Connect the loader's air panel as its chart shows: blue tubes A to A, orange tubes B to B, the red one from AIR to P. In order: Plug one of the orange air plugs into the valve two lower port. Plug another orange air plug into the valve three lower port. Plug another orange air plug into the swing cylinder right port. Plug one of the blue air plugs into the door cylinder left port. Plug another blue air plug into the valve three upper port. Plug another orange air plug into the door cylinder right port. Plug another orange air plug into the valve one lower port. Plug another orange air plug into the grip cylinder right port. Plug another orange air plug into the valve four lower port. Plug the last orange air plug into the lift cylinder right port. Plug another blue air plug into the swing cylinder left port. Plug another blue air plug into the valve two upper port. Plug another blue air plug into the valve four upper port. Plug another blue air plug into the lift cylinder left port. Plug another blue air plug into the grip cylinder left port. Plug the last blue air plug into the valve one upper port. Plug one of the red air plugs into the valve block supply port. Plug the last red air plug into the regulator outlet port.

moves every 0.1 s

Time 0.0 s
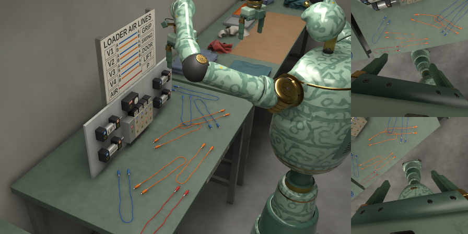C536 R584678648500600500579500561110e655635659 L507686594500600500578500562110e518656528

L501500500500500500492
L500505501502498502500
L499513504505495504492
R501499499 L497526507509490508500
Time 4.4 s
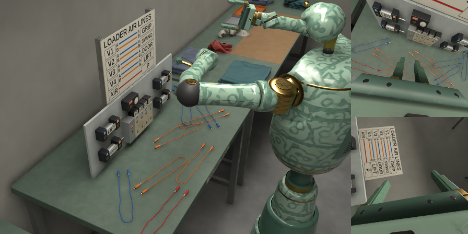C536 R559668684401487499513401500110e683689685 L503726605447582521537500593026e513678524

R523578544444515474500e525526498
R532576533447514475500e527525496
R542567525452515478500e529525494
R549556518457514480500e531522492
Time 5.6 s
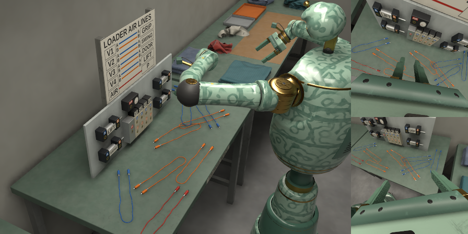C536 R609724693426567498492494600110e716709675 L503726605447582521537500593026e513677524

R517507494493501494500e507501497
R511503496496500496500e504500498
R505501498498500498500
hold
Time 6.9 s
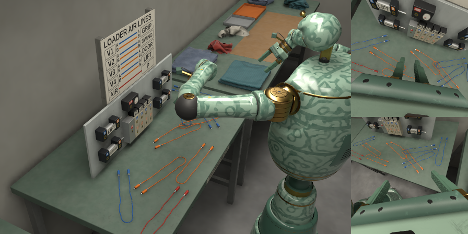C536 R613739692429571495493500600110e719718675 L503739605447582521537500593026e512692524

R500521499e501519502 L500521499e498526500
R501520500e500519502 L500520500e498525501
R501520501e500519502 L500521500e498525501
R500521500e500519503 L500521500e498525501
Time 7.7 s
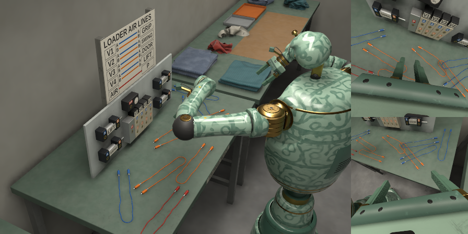C536 R613758692429571495493500600110e720734676 L503758605447582521537500593026e510714525

R501521499e501520503 L500522499e497527501
R501518499e501519503 L500518499e497526500
R501511500e500514503 L500511499e498521501
R500504499 Le499511501
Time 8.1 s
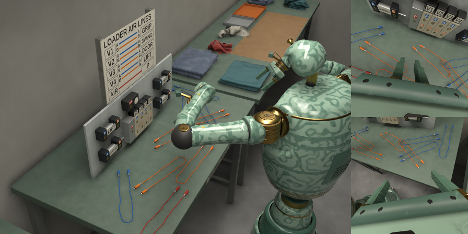C536 R613764692429571495493500600110e721742678 L503764605447582521537500593026e509725525

hold
L501500499
hold
hold
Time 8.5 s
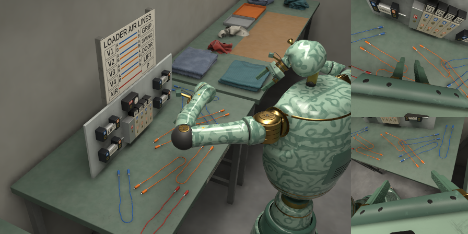C536 R613764691429571495493500600110e721742678 L503764605447582521537500593026e509725525

hold
B501498501
B504494504
R501500501 B508490508
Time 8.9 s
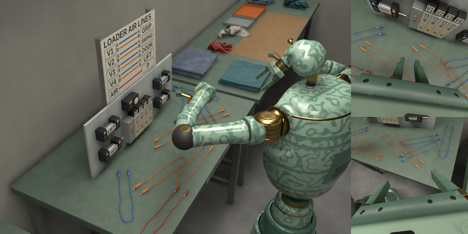C536 R613764693429571495492500600110e721742679 L503764605447582521536500593026e510725526

B511485512
B514480516
B517476519
B520472522
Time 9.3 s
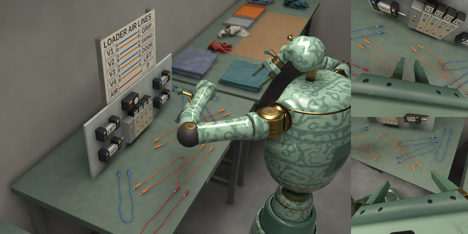C536 R610764702430571491487500599110e718742692 L504764609446582518532500595026e514725530

B523469525
B526466528
B528463529
B529460531
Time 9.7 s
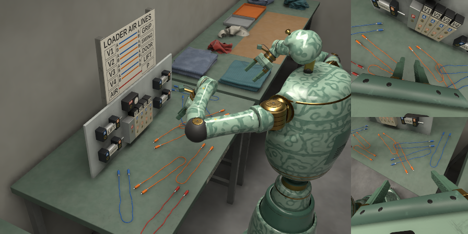C536 R603764717431571485479500598110e712742715 L505764616444582513524500597026e522725537

B530459533
B531458533
B531457533
B532457534
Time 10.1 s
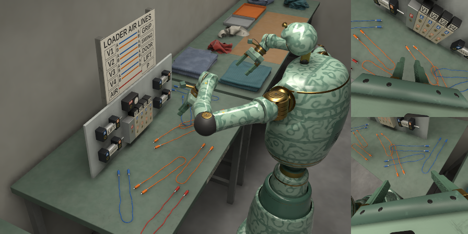C536 R593764734433571478469500595110e702742743 L507764624443582508514500599026e531725547

B531458534
B530459533
B529461531
B528463529
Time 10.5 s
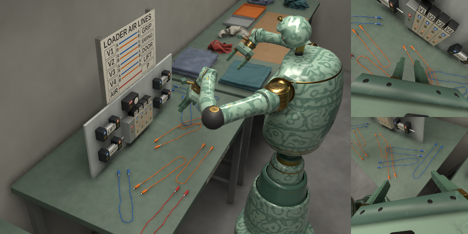C536 R583764749435571472460500592110e690742769 L507764631443582502504500600026e539725557

B526466527
B523469525
B520472522
B517476519
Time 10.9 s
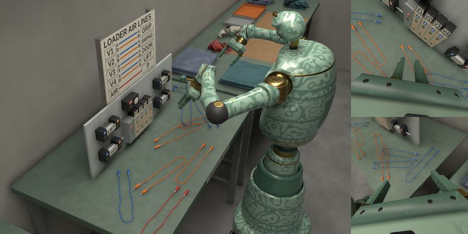C536 R574764760437571467454500589110e679742788 L506764637443582498497500600026e544725565

B514480516
B511484512
B508489508
B504494504
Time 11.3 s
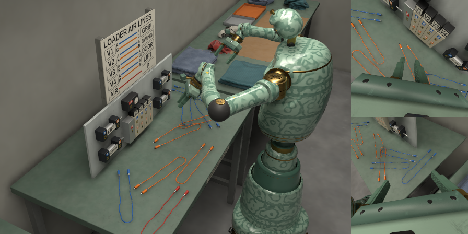C536 R569764765438571465451500587110e673742797 L506764640443582496494500600026e546725570

hold
hold
hold
hold
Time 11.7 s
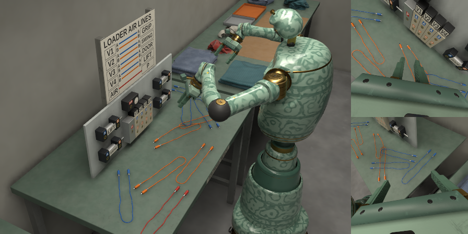C536 R569764765438571465451500587110e672742798 L506764639443582496494500600026e546725570

R509501506502502496492 L496506500500496499500
R520501512506504490500 L491514499500491499500
R533502520509506483492 L484524498500485498500
R543504526511508477500 L477532498501480497500
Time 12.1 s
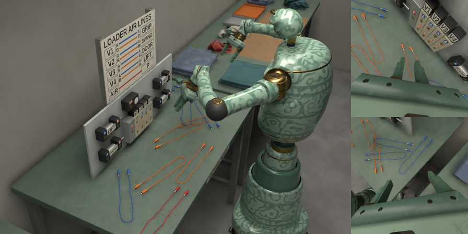C536 R580765771450583476457500590094e675737799 L501772639447584487477500597026e544727574

R547505530512509475492 L472539498502476496500
R546505529511509475500 L470543498502474496500
R536503522508507480492 L470545498502473497500
R523502515505505487500 L470544498502473497500
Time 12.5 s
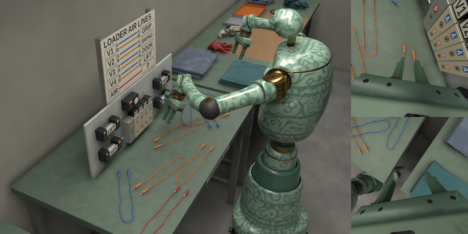C536 R597766781476597492468500595078e679731799 L488790638460587471442500582026e539734586

R512501508502502493492 L473539498503475497500
L477533499503479498500
R501500500500500499492 L484524499502485499500
L490515499501491500500
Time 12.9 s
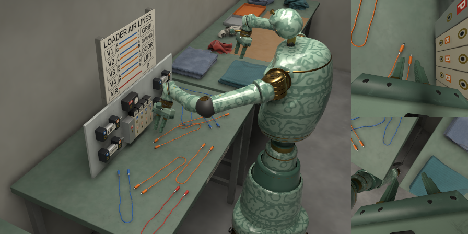C536 R598767782480598493469500595062e679730799 L479803638472589464422501562026e536740599

R501500499500500500492 L495507500501496501500
L498501500
R501499500500500500492
hold
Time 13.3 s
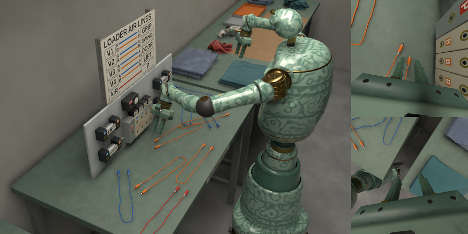C536 R599767782480598493469500595046e679730799 L478804637472589464421500561026e536741601

R500500500500500500492
hold
R500500499500500500492
hold
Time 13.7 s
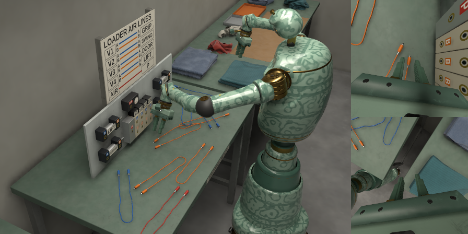C536 R598767782480598493469500595030e679730799 L478804637472589464421500561026e536741601

R501499500500500500496 L500500500
R501499500 L500504500
L500510501
L499517501500499500500
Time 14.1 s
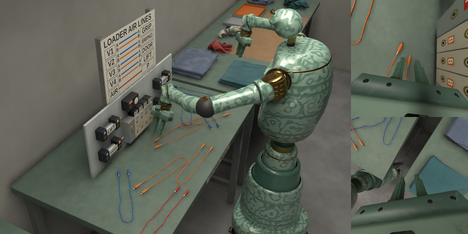C536 R599767782480598493469500595026e679730799 L478807638472589464421500561026e536742601

L498522501
L499521501
L500517500
L500514500501500500500
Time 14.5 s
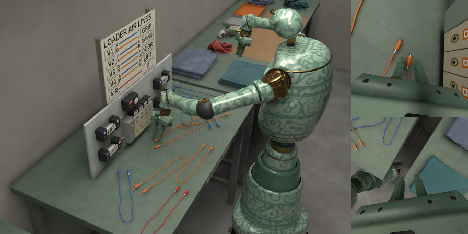C536 R598767782480598493469500595026e679730799 L477816638473589463420500560026e537747605

L500513500
L501508500
hold
hold
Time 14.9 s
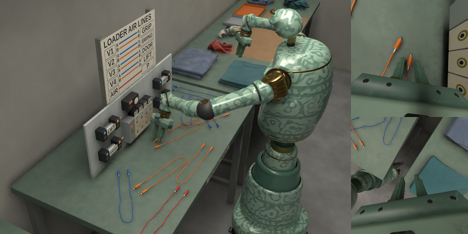C536 R598767782480598493469500595026e679730799 L478818638473589464420500560026e537748605

L499502499
L498504497
hold
hold
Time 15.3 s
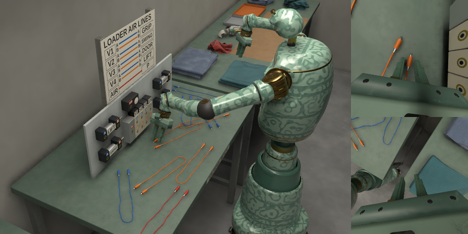C536 R599767782480598493469500595026e679730799 L478818638473589464420500560026e537748606

hold
L498502497
L498499497
L499499498
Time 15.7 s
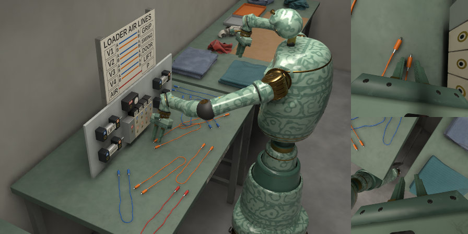C536 R598767782480598493469500595026e679730799 L477818637473589464420500560026e537748605

L501499500
L502500502
L501501501
hold
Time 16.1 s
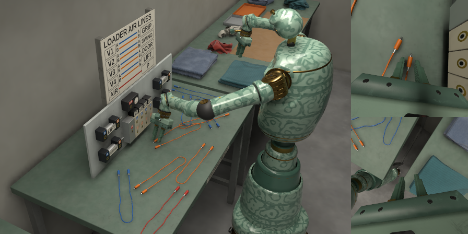C536 R599767782480598493469500595026e679730799 L477818638473589464420500560026e537748605

hold
L500501500500500500492
hold
hold
L500501500500500500492
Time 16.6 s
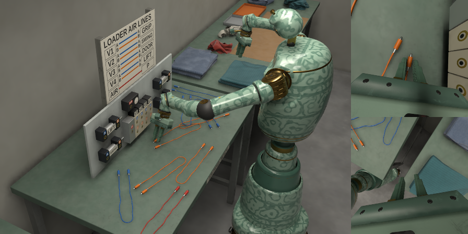C536 R599767782480598493469500595026e679730799 L477818638473589464420500560011e537748606

hold
L500501500500500500495
hold
hold
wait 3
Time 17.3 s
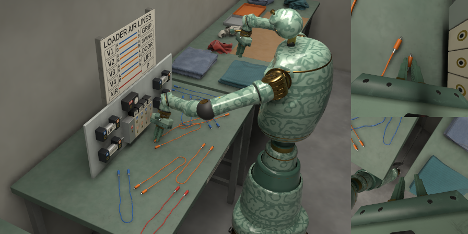C536 R599767782480598493469500595026e679730799 L477818638473589464420500560010e537748606

L500492499
L500481499
L500464498500503500500
L500453498500508499500e497476482
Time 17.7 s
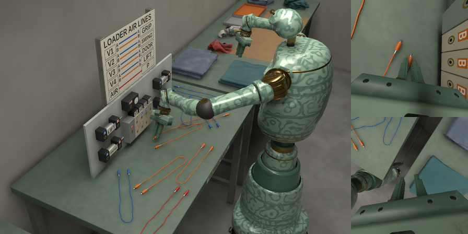C536 R598767782480598493469500595026e679730799 L477811638472589465421500562010e536745602

L499445496500515500500e499472474
L499445494500522500500
L499458492500528500500
L498474492500532499500
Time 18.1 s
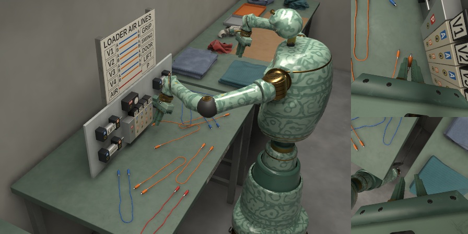C536 R598767782480598493469500595026e679730799 L477790636462589475443499582010e537735590

L498488492500534500500
L498495492500535500500
L499498492500535500500
L499496492500534501500
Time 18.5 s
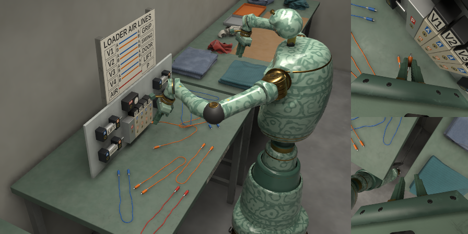C536 R598767782480598493469500595026e679730799 L476786633456589496491500600010e543735577

L499495492501534501500
L496495494501533500500
L485502500500527500500
L476510507500520500500
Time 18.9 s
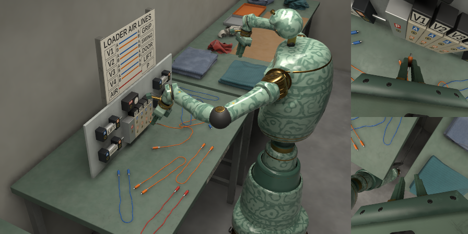C536 R599767782480598493469500595026e679730799 L473785631458589517536499593010e547734571

L477513510500511500500
L484510507
L492505504
hold
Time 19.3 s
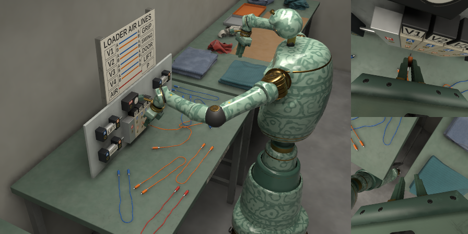C536 R598767782480598493469500595026e679730799 L466790634460589521545499589011e544737577

hold
L500500500
hold
hold
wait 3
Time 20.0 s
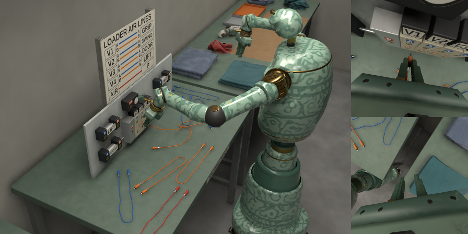C536 R598767782480598493469500595026e679730799 L466790634460589521545500589011e543737577

L501505504
L502512508
R500500500 L504518511e499505505
L505520512500500501500e498505506
